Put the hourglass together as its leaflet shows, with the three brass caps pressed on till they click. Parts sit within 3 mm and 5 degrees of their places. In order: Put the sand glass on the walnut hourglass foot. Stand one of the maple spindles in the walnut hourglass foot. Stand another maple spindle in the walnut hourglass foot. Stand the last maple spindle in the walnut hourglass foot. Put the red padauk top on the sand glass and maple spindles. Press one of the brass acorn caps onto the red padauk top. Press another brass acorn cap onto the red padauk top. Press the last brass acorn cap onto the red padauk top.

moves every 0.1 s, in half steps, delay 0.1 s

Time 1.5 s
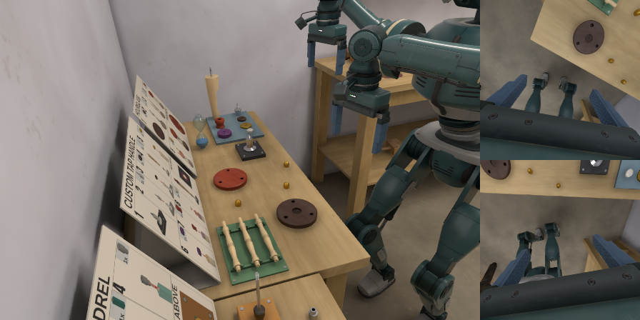C532 R560573492500600500450500587110e579522565 L561594411501600499450501586110e624549373

hold
B505499502
B517496507
B533492513
B546489518
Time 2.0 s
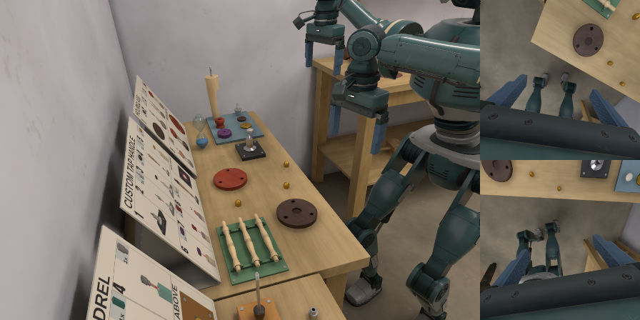C532 R551573487500600500448500585110e571522562 L554594406500600499447501585110e619549370

B551489520
B548490519
B537491515
B522494509
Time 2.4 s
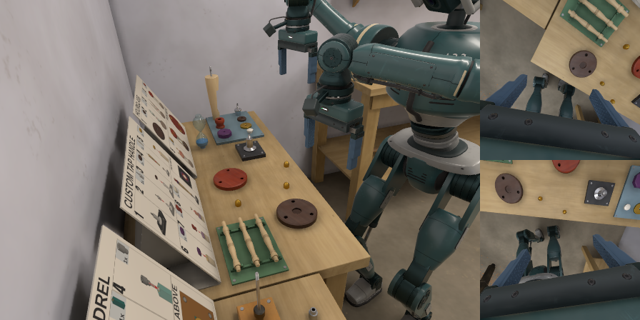C532 R531573475500600501444500583110e547522550 L539594394501600499443501582110e606549362

hold
hold
hold
hold
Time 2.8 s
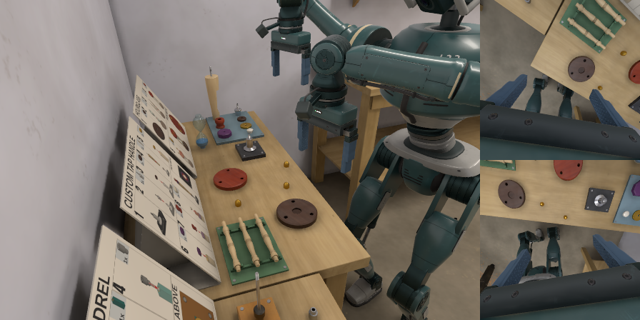C532 R532573475500600500443500582110e545522549 L539594394501600499443501582110e605549361

hold
hold
hold
L504500491
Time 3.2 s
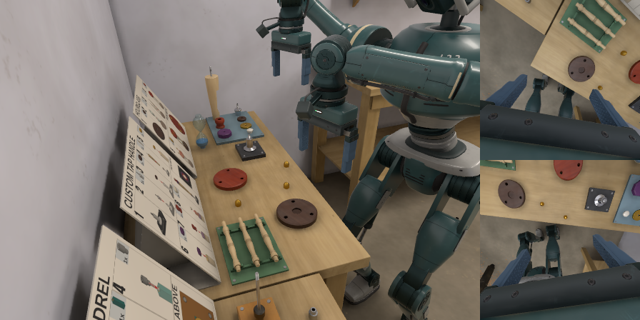C532 R531573475500600500443500582110e545522549 L539594394501600499443501582110e605549361

L511500479
L522498457
L529496439
L535494422
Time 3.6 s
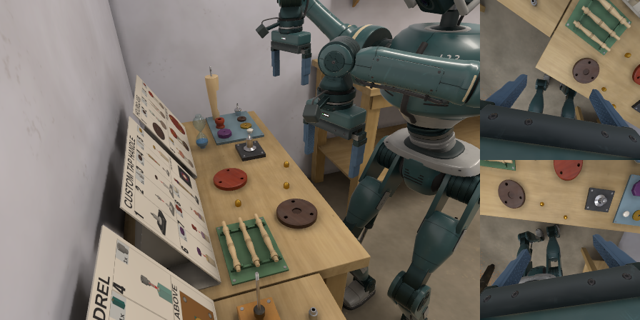C532 R531573475500600500443500582110e545522549 L544593384501600499443501582110e610550356

L542494415
L545494410
L544494408
L544492408
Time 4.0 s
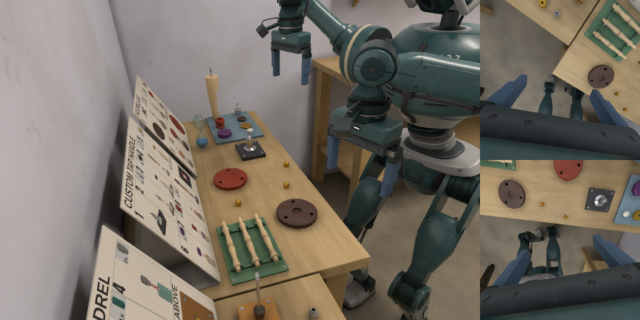C532 R531573475500600500443500582110e545522549 L553592364501600500443501582110e623552347

L543494410
L541494419
L534496431e540500485
L524496450498500501500e529498490
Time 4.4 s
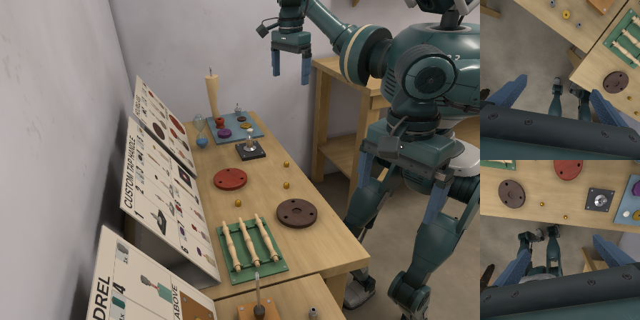C532 R531573475500600500443500582110e545522549 L561591349501600500443501582110e633553342

L513498470e517496495
L507500486
hold
hold
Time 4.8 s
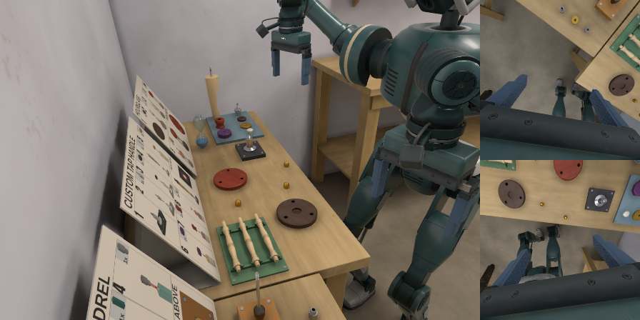C532 R531573475500600500443500582110e545522549 L563591345501600499443501582110e636552342

hold
R498500501
R495498503498504501500
R486494508497508503500
R473488513495514503500
R460486521493520504500e512508522
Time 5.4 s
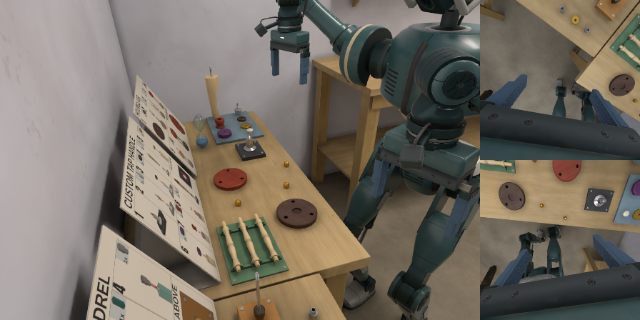C532 R528571477498600498448501586110e545524551 L563591345501600499443501582110e636552342

R451484527491524504500e516512529
R443480536487530505500e517520535
R434480546485536506500e516526539
R428482558485540506500e517532541
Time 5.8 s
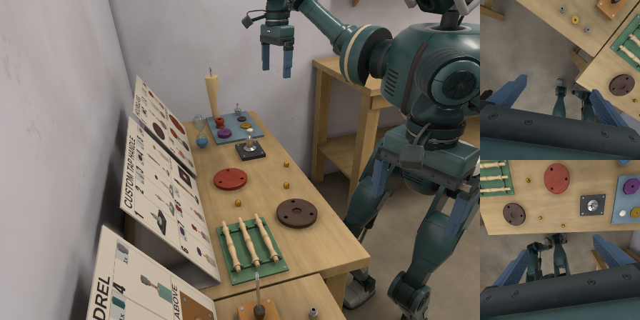C532 R518568483494599491465507593110e549528558 L563591345501600499443501582110e636552342

R427486567485542504500e515538542
R423492576482544503500e515546542 L500500500
R422502582481546499500e512552538
R424514588482548496500e507560535
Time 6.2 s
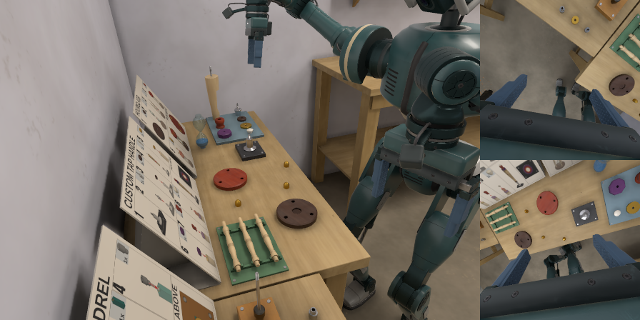C532 R502565498488597480495519598110e552538567 L563591345501600499443501582110e636552342

R426526590482550494500e502566531
R430540587483548492500e500564525
R434556579484546488500e494566516
R440568570488542485500e483570507
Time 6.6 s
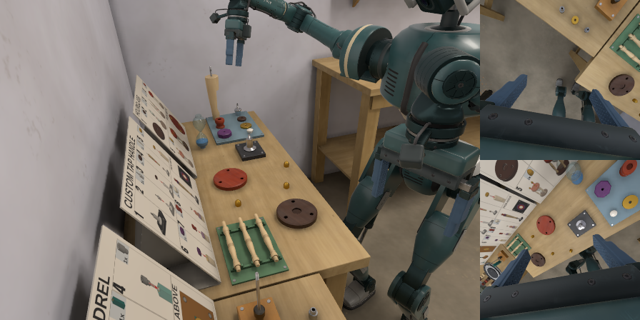C532 R485573519485594471535533588110e551552572 L563591345501600499443501582110e636552342

R442576556490540484500e475572498
R447582541493536483500e468562490
R451584525497532480500
R456582512501528479500e462554473
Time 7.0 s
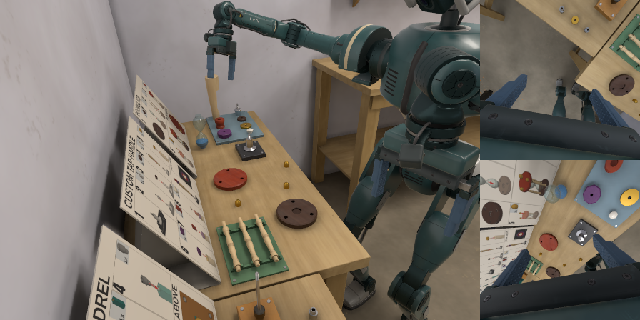C532 R474590529490594468561532572110e545566570 L563591345501600499443501582110e636552342

R459576500504524482500e458544468
R461568492508522483500e457530462
R463556485511518487500e458518459
R463544479513516488500e461514454
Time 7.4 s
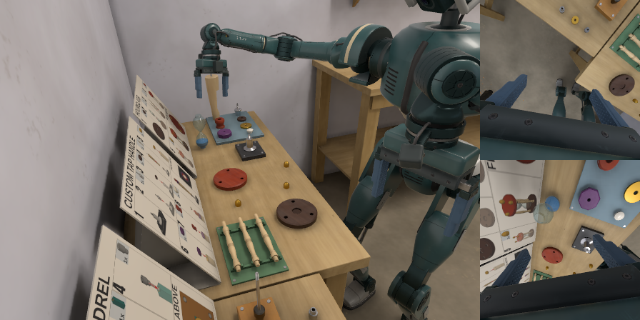C532 R466604529497596472575521563110e536573562 L563591345501600499443501582110e636552342

R468534480516514492500e461506454
R470522481517512493500e466500455
R471510483518510497500e468494457
R473502484516510498500e473484462
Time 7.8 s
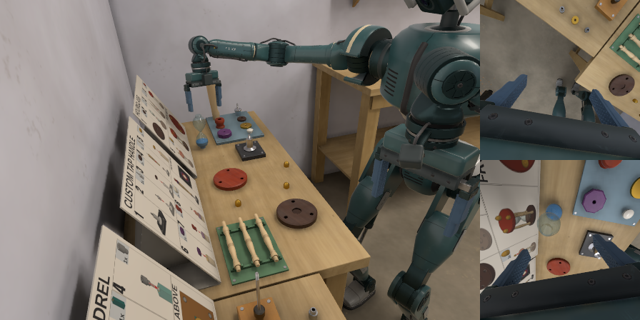C532 R459611524501599485582508556110e528574552 L563591345501600499443501582110e636552342

R476496488516510500500e479482466
R479492491515508502500e482484472
R481490492513506503500e485486475
R484488496511506501500
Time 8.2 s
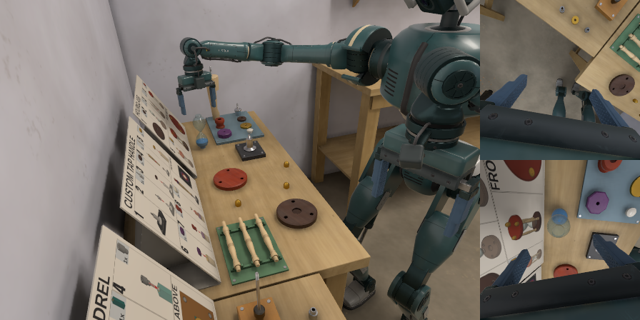C532 R455610522501600494585502552110e524570545 L563591345501600499443501582110e636552342

R489490497509504502500
R493494498507502502500
R496496501
hold
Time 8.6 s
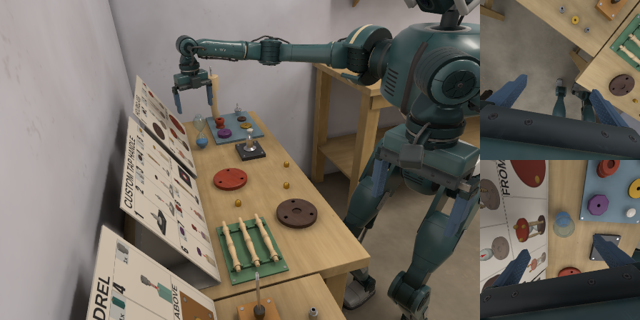C532 R453608522500600500587500550110e523569542 L563591345501600499443501582110e636552342

R500500500
hold
hold
R500508500500502500460
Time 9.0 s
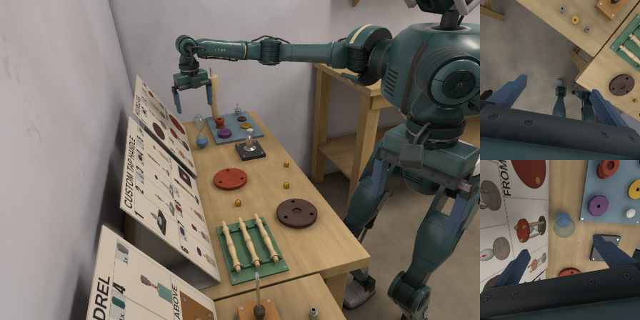C532 R452608522500600500587500550110e523569542 L563591345501600499443501582110e636552342

R500516500500502500460
R500526500500500500462
R500532500
R501528502
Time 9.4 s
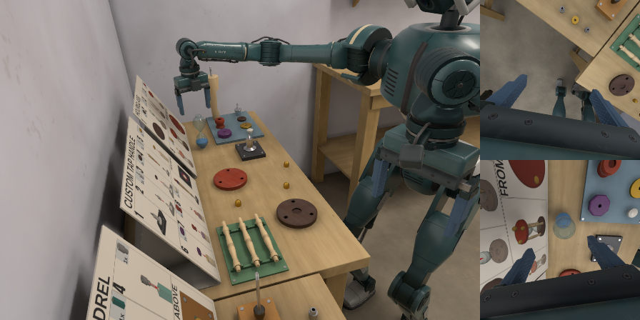C532 R452612522500600500587500549083e523571543 L563591345501600499443501582110e636552342

R500520500
hold
hold
R500500500
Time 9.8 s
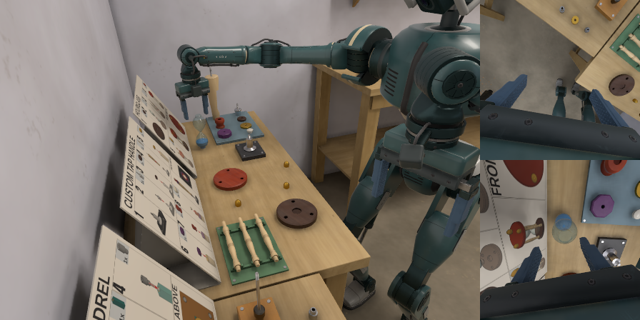C532 R452616522500600500587500549068e523571543 L563591345501600499443501582110e636552342

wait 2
R501504504
R504506507500500500497
R505512513
R505518517500500500497
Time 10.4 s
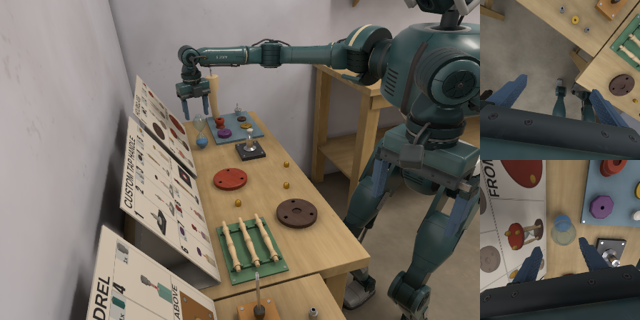C532 R453617523500600500587500549065e524572545 L563591345501600499443501582110e636552342

R505528517
R505536513499500498497
R503544505
R501548502
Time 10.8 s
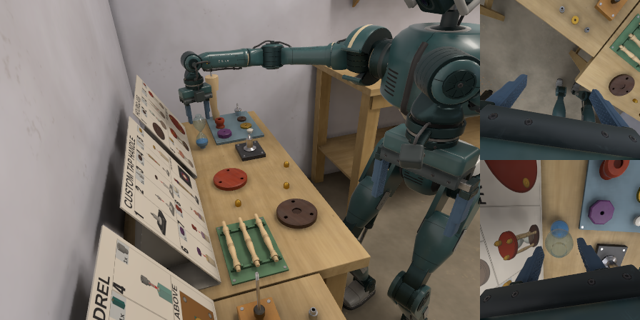C532 R454626526500600500587500549059e525574547 L563591345501600499443501582110e636552342

R500538500
R500524500
hold
R500502500498500501503
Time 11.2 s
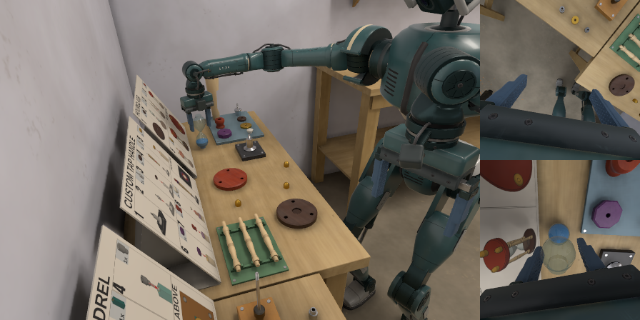C532 R454630526500600500587499549059e525576547 L563591345501600499443501582110e636552342

R500500500498500501497
R500500500500500500497
R500500500500500500497
hold
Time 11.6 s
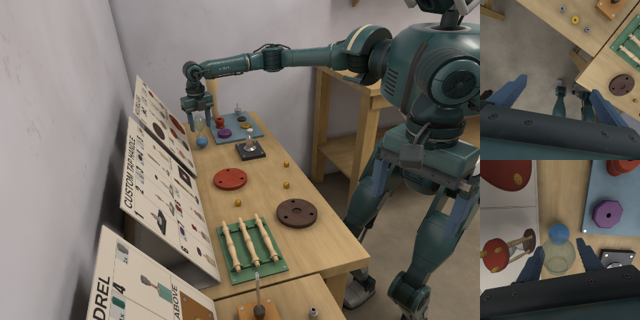C532 R454630526500600500587500549055e525576547 L563591345501600499443501582110e636552342

R500500500500500500497
R500500500500500500497
hold
R500500500500500500497
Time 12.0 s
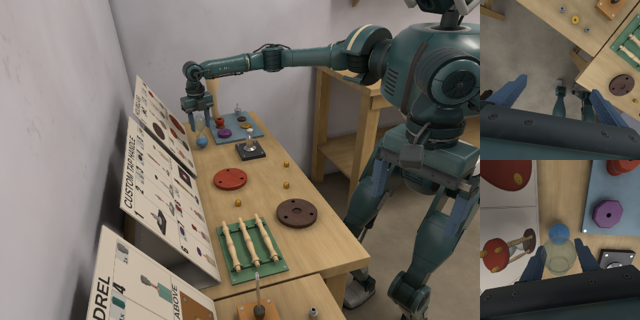C532 R454630526500600500587500549048e525576547 L563591345501600499443501582110e636552342

hold
R500500500500500500497
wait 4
R500494500
R500488500
R503480495
R510472485
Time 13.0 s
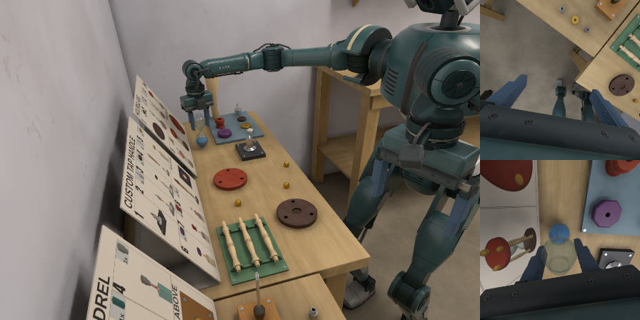C532 R454628526500600500587500549048e525575547 L563591345501600499443501582110e636552342

R526470464
R541472444
R558476421
R568482406500500500500
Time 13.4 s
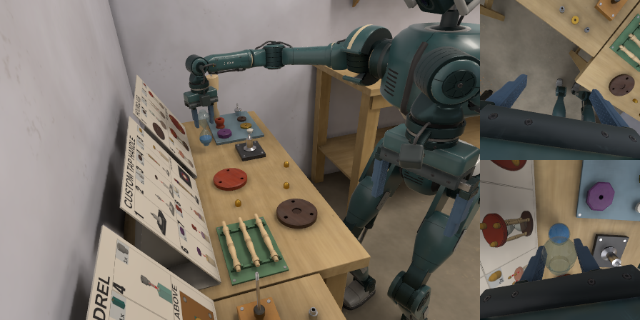C532 R464622512500600500587500549048e527574550 L563591345501600499443501582110e636552342

R576484397e500494500
R578486395
R578486395
R578488395
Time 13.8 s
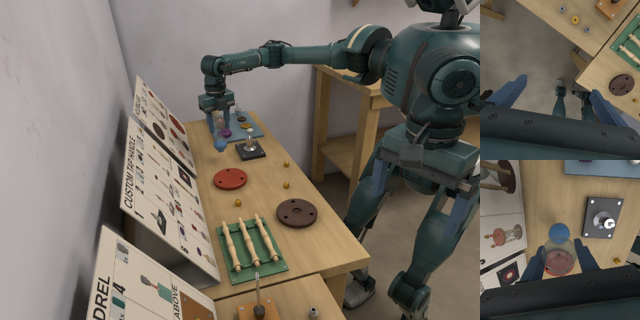C532 R480619489500600501587500549048e526574548 L563591345501600499443501582110e636552342

R578488397498500499500
R578488397
R578490397
R578492397e474502432
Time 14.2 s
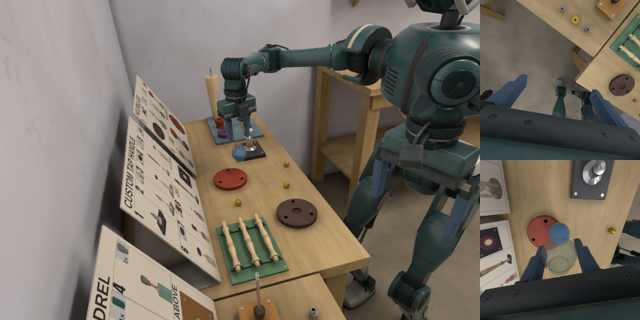C532 R497617467500600500587500549048e521575537 L563591345501600499443501582110e636552342

R578498397e476502424
R578502397e479504419
R576508397
R576510395498500501500
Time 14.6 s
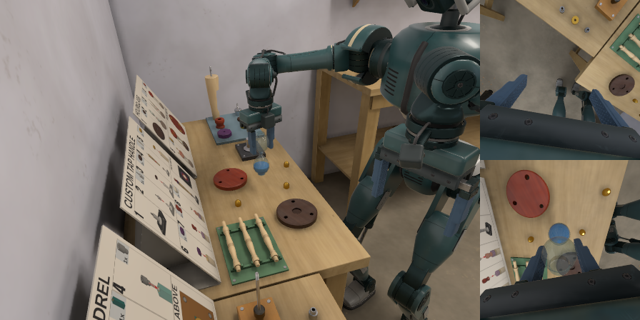C532 R511617447500600501587499549048e516576519 L563591345501600499443501582110e636552342

R576512395
R575512400
R563514415
R551514433
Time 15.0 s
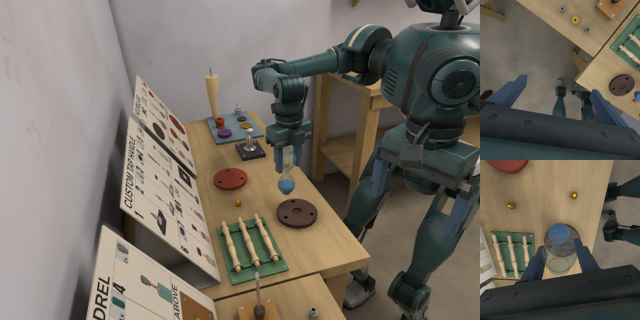C532 R526620426499600501587500549048e516578498 L563591345501600499443501582110e636552342

R532516458
R515514478498500499500
R504510491
R501506498
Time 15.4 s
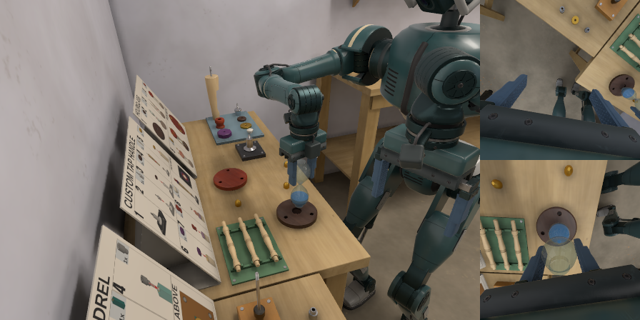C532 R530623419500600500587500549048e518580492 L563591345501600499443501582110e636552342

hold
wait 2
R500502500
R496504499
R491506498
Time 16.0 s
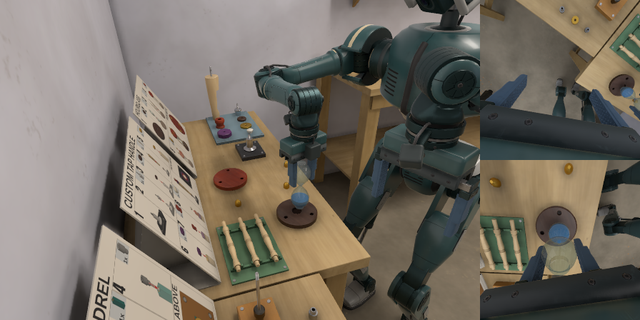C532 R530624419500600500587500549048e518580492 L563591345501600499443501582110e636552342

R491506496
R493508498
R498508499
R500508500
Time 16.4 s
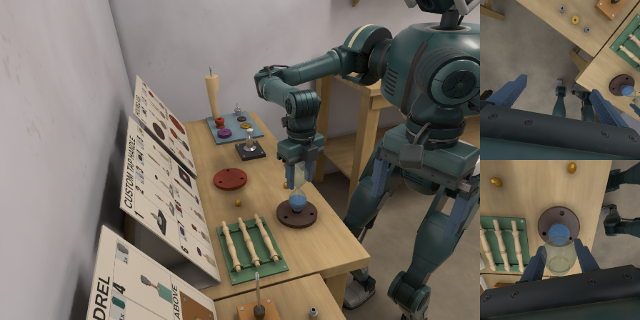C532 R528626419500600500587500549048e518581492 L563591345501600499443501582110e636552342

R500508500
R500510500
R500510500
R500506500
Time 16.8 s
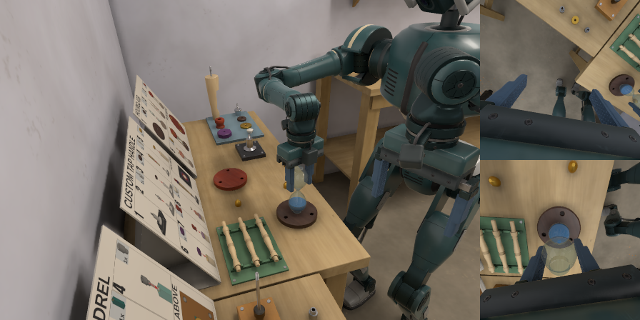C532 R528628419500600500587500549048e518582492 L563591345501600499443501582110e636552342

hold
hold
R500504500500500500520
hold
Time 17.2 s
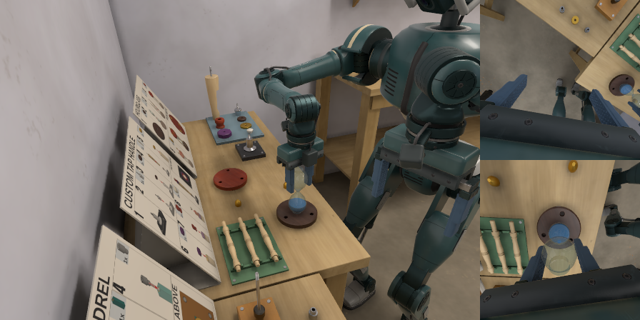C532 R528628419500600500587500549059e518582492 L563591345501600499443501582110e636552342

hold
hold
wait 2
R500494500
R500486500
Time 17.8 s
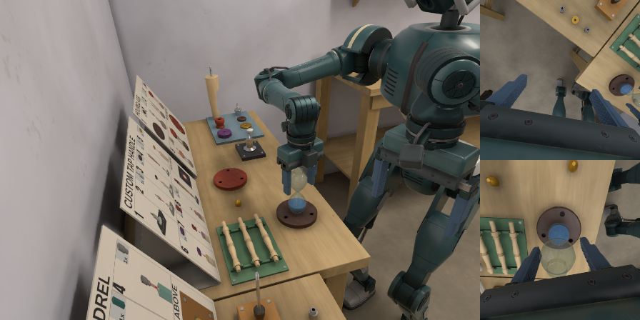C532 R528628419500600500587500549068e518582492 L563591345501600499443501582110e636552342

R495478505496500499500
R491476513491502498500
R477484529478506493500
R462496543463510487500
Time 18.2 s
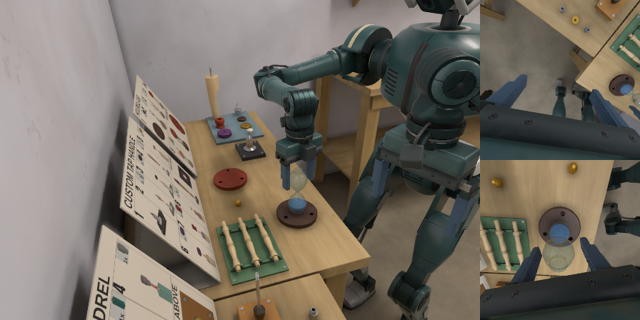C532 R526624422502600491588502547068e517581499 L563591345501600499443501582110e636552342

R444514546449512480500
R431526535440514476460
R427534498435516474460
R432538460434516470460
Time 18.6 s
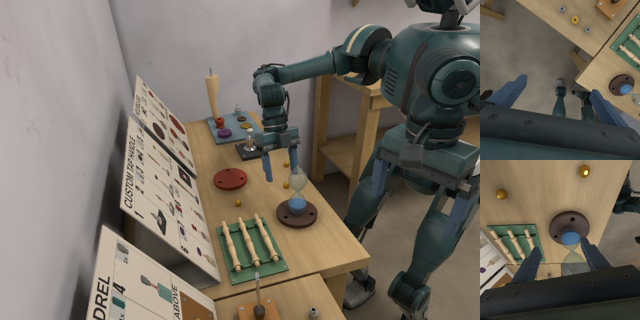C532 R514627429512589457592506538063e520590527 L563591345501600499443501582110e636552342

R447540431439514471465
R463536423446512475500
R477526438460508482500
R487516460476506488500
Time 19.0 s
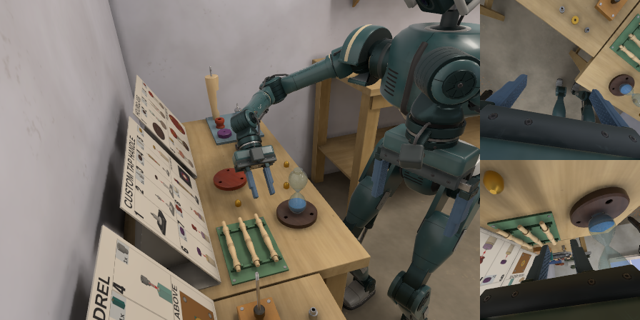C532 R503636415521558421596501526024e525604525 L563591345501600499443501582110e636552342

R496508478488502495500
hold
R501500498
hold
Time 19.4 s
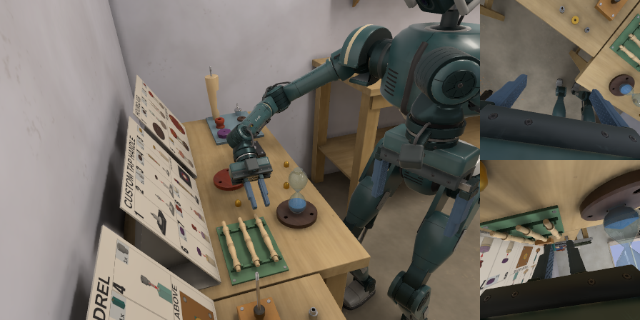C532 R503637412521553418597500525024e526606523 L563591345501600499443501582110e636552342

hold
hold
hold
R502498499
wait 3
R496506501
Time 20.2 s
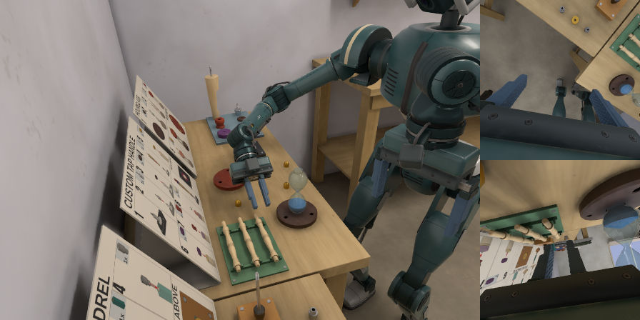C532 R503637412521553418597500525024e526606523 L563591345501600499443501582110e636552342

R492512500499502498500
R488520501
R486528502500502500500
R488536501
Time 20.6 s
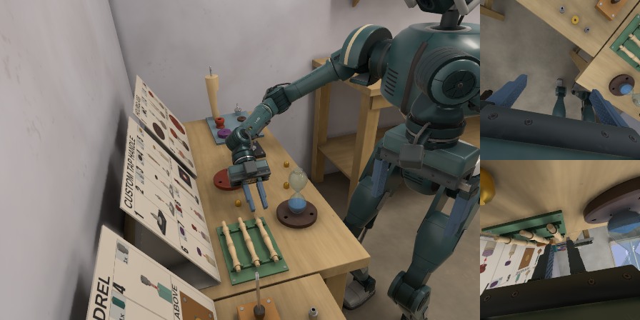C532 R500641412521553418597500524024e527608522 L563591345501600499443501582110e636552342

R492540500
R496532501
R500522500
hold
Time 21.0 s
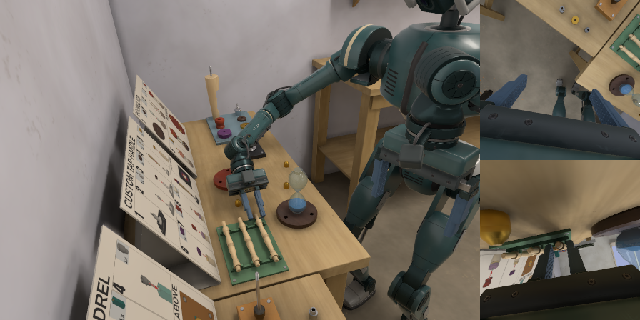C532 R499647412521553418597500524024e528610520 L563591345501600499443501582110e636552342

R500504500
hold
R500500500500500500476
hold
hold
